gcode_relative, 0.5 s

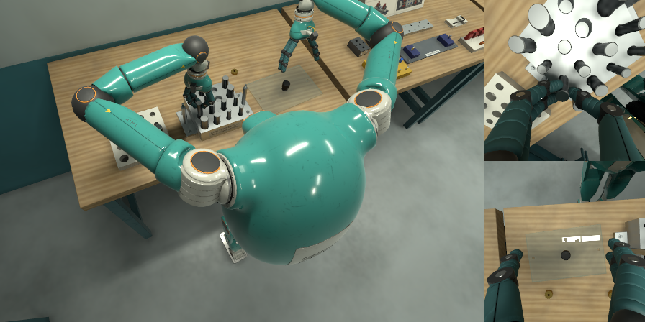R 372 -273 1047, -34 1 -94, 2 100 0, 126, tips 0 -75 146, 12 74 147, -12 74 147. L 373 117 987, 0 0 -100, -72 -70 0, 9, tips 0 14 144, 12 -10 145, -12 -14 146. Base. Camera -211 302 1771, 37 -26 -89, -43 -90 8

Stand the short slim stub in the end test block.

T2 G91 G1 X-1.0 Y3.7 Z-11.6 A0.0 B0.0 C0.0 S0.0
